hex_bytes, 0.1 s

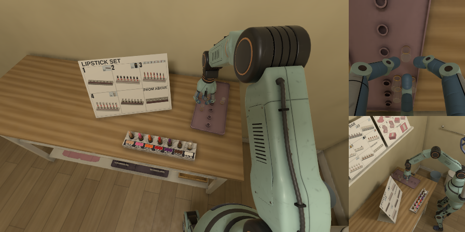R 153 660 544, 0 100 -1, -75 0 66, 25, tips 0 -21 146, 18 10 147, -18 11 146. Base. Head -3 56. Camera 746, 0 83 56, 100 0 0

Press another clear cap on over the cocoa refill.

800800800800800800D30800800800800800800800800800800800800800800
